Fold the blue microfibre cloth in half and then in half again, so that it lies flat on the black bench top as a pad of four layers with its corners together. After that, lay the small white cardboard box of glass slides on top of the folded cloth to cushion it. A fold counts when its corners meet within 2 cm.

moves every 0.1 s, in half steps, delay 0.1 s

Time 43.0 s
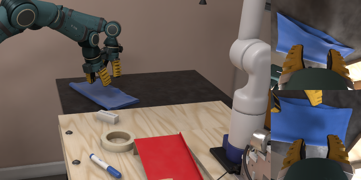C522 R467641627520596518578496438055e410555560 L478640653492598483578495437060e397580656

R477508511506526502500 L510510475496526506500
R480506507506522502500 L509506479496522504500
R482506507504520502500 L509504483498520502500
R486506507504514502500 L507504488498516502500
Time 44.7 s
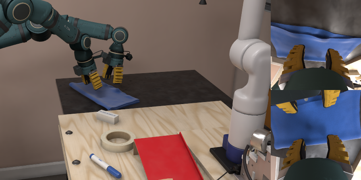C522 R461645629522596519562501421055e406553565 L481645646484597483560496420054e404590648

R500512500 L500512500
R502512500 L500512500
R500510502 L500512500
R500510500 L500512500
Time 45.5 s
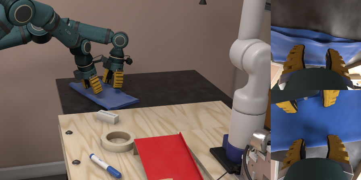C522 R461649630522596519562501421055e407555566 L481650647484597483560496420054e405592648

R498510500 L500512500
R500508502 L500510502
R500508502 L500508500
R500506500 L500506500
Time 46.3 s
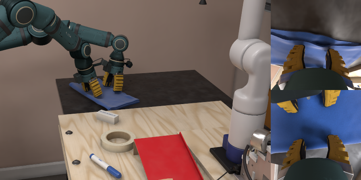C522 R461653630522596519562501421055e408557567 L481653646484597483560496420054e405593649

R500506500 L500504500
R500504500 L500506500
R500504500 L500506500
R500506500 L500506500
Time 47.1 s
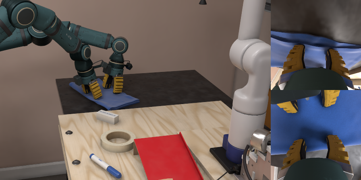C522 R461655630522596519562501421053e408558568 L481655647484597483560496420054e405594649

R500500500 L500500500
hold
hold
hold
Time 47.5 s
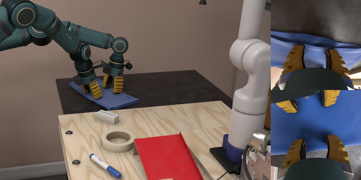C522 R461655630522596519562501421053e408558568 L481655647484597483560496420054e405594649

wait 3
R502502500 L500504500
R502504500
L500504500
R502504500 L500506500
R502506500
hold
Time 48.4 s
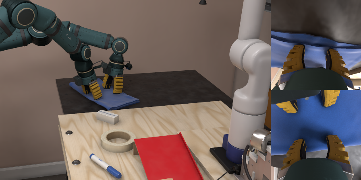C522 R461655630522596519562501421053e408558568 L481656646484597483560496420054e405594649

R502504502500500500496 L500506498
R502506502500500500504 L500506498500500502492
L500506500
L500508500
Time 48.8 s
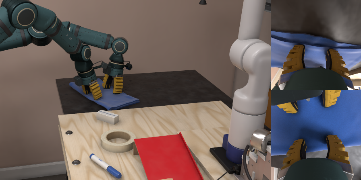C522 R461655630522596519562501421050e408558568 L481656646483597483560497420055e405595649

hold
hold
L500508500500500500490
R502506500500500500492 L500508500500500500494
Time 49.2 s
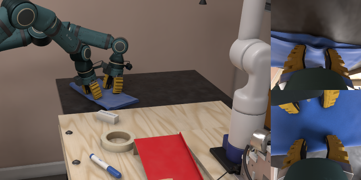C522 R461655630522596519562502421050e408558568 L481655646484597483560497420042e405594649

hold
R502508500500500500504 L500508500
R502508500500500500490
R500508500500500500495 L500506500500500502497
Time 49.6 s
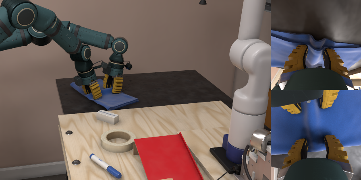C522 R461655630522595520562502421044e408558568 L481655646484597484560497420044e405594649

hold
L500508500
hold
R502506498
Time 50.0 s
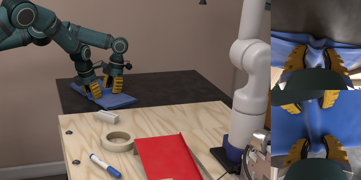C522 R461655630523595520562502421040e408558568 L481655646483597484560497420041e405594649

hold
R502508500500500502494 L500508500498502500494
hold
R502508500498500500500 L500508502500500502500
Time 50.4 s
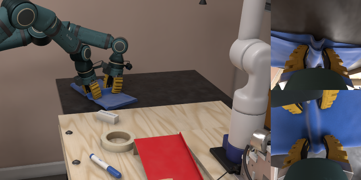C522 R461655630522596520562502421040e409558568 L481655646484597483560496420037e405594649

hold
R500508500500500500493 L502508500500500500493
hold
R502508498500500500494 L500508502500500500494
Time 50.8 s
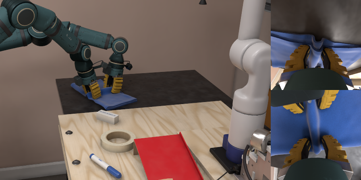C522 R461655630522595520562502421032e408558568 L481655646484597484560496420033e405594649

hold
R500508500498500500493 L500506502500500502493
R500508500
R502508500500500502494 L500508500500500500494
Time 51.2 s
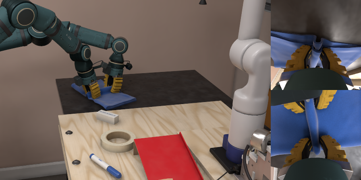C522 R461655630522596519562501421024e408558568 L481655646483597484560497420024e405594649

L500508500
R502506500500500500494 L500508500498500502494
L502508500498500502500
R500508500500500500493 L500508500500500500493
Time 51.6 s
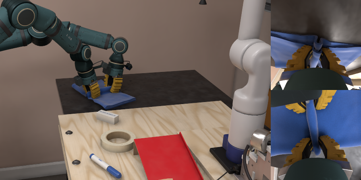C522 R461655630522596520562502422016e408558568 L481655646483597483560497420017e405595649

hold
R502508500500500500494 L500506502
R502508500498500500494
R500506498498500500505 L500508500
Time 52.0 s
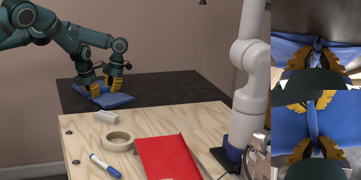C522 R461655630522596519562502422008e408558568 L481655646484597484560496420012e405594649

L500508500500500502496
L500508500500500502509
hold
hold
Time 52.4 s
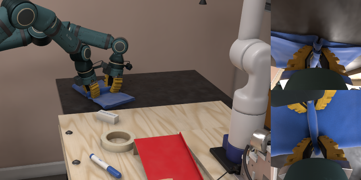C522 R461655630522596519562501422014e408558568 L481655646483597484560497420011e405594649

R502508500
hold
R500506500500502500497
hold
hold
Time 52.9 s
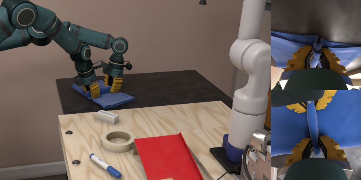C522 R461655630523595519561501421013e408558568 L481655646483597484560497420013e405594649

R502508500500500502493 L500508500498500500493
hold
hold
hold
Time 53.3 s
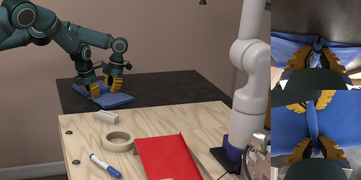C522 R461655630522596519561502421009e408558568 L481655646484597483560496420013e405594649

hold
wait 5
R502506500 L502506502
R502504500 L502504500
R502502500 L500502500
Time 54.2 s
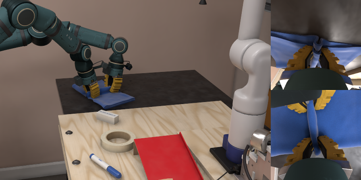C522 R461655630522596519561502421009e408558568 L481655646483597483560496420009e405594649

R502498500 L500498500
R500494498 L502494500
R500490498 L502490500
R500484498 L500486500
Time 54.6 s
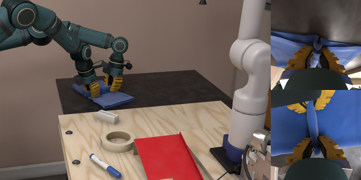C522 R461654630522596519561502421009e408557567 L481654646483597483560496420009e405594649

R498482500 L500482500
R498478498 L500478498
R498476496 L500476498500502500500
R496476496500502500500 L498474498
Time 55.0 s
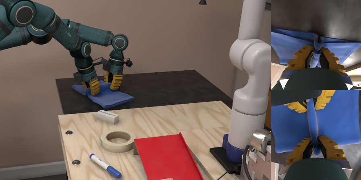C522 R461650629522596519561502421009e407555566 L481650646483597483560496420009e404591648

R496474498 L496472496
R496474496500502500500 L496472496500502500500
R496474494500502500500 L498472496
R496476494 L498474494500502500500
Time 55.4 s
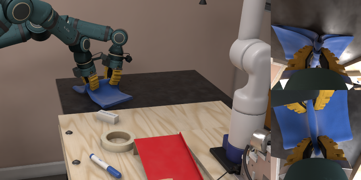C522 R460645629522596519560502420009e405552564 L480645645483597483558496419009e403588648

R496474494500504500500 L496474494500502500500
R494476496 L496476494500504500500
R494474496 L496476494
R494476496500502500500 L496476492500502500500
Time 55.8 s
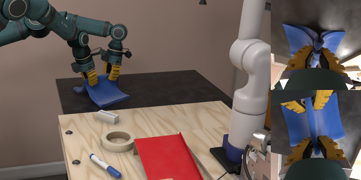C522 R459639628523596519559502419009e403549562 L479639644483597484557496418009e402584648

R494476496500504500500 L496476492500504500500
R492478497498504500500 L496480492
R492478495498504500500 L496480492500504500500
R494480494500504500500 L496480492
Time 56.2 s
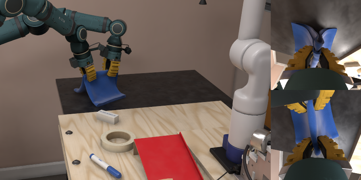C522 R457634627523596518557501418009e400546561 L478635642482597484555496417009e401581648

R494478494500504500500 L496478492500504500500
R494478494500504500500 L496478492500504500500
R492478495500504500500 L496478492500504500500
R494480494500504500500 L498480492500504500500
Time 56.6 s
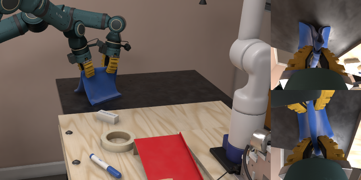C522 R456630626524596517554501416009e398543559 L477630640482597485553496415009e400578647

R496480494500506500500 L498482492500506500500
R496482494 L498482494
R494484496500504500500 L498482494500504500500
R494484498500506500500 L498482494500504500500
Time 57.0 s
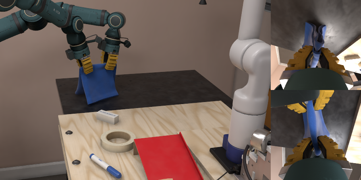C522 R455625625524596517552501414009e396541558 L476626639482597485550496413009e400577646

R494484498 L498484494500504500500
R494486500500504502500 L500486496500504500500
R496490500500504502500 L500488494500504500500
R498492500500504500500 L500490496500504500500
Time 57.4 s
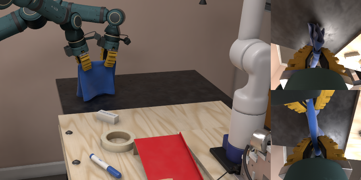C522 R454622624524596516549502413009e394540557 L476623638481597486547496412009e400575645

R498492498 L498492498500504500500
R498492498500502500500 L498494498
R498494500 L500496498
R498496500500502500500 L500498500500502502500
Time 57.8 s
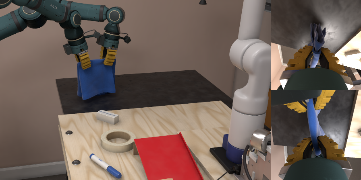C522 R453621624525596515547502412009e394540557 L476621637481597486545496411009e399575645

hold
R500498500 L500500500
hold
R500500500
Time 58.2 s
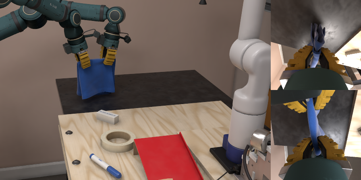C522 R453620624525596515547502412009e394539557 L476621637480597487545497411009e400575645

hold
hold
hold
hold
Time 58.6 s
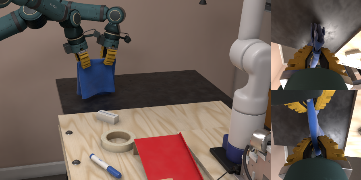C522 R453620624525596515547502412009e394539557 L476621637480597487545497411009e400575645

hold
hold
hold
hold
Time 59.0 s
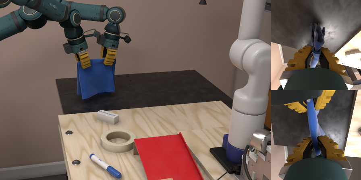C522 R453620624525596515547502412009e394539557 L476621637480597487545497411009e400575645

hold
hold
hold
hold
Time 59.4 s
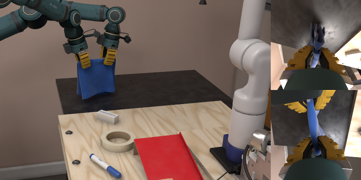C522 R453620624525596515547502412009e394539557 L476621637480597487545497411009e400575645

hold
hold
hold
hold
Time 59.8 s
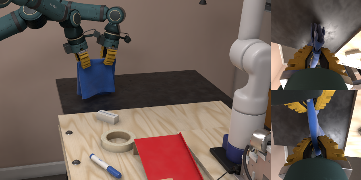C522 R453620624525596515547502412009e394539557 L476621637480597487545497411009e400575645

hold
hold
hold
R500498504498500498500 L500498502498500496500
R500498506494500496500 L498498504494500494500
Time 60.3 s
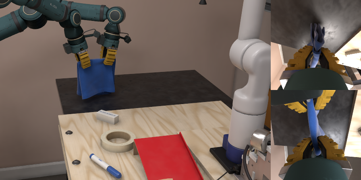C522 R453620624525596515547502412009e393540557 L476621637480597486545497411009e399575645

R499504510490500495500 L497504510490500493500
R501512512488500495500 L499510512488500493500
R501516516486500493500 L501512516486500493500
R499516518485500491500 L501514514483500491500
